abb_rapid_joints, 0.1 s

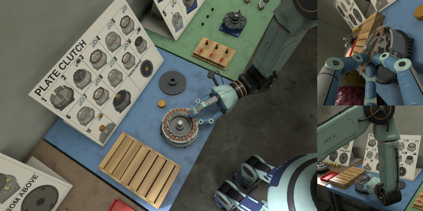R joints 20 52 123 83 80 -3, 367 108 77, 21 95 -21, -4 -21 -98, 7, tips 0 -13 147, 8 6 146, -9 7 146. Torso joints 275. Base. Camera 219 334 747, 34 -22 -91, -64 -77 -6
MoveAbsJ [19.9,51.9,123.1,83.3,80.1,-3.4], vmax, fine, tool0;
g_MoveTo 7.1;
Set_thumb [0.0,-12.7,146.9];
Set_index [8.4,6.1,146.2];
Set_middle [-9.4,6.8,146.0];
Set_torso [274.5];
Set_base [0.0,0.0,0.0];

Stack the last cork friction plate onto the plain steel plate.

MoveAbsJ [20.9,52.0,123.0,82.4,80.3,-3.4], vmax, fine, tool0;
g_MoveTo 7.9;
Set_thumb [0.0,-13.0,146.7];
Set_index [8.6,6.1,146.2];
Set_middle [-9.8,8.3,146.5];
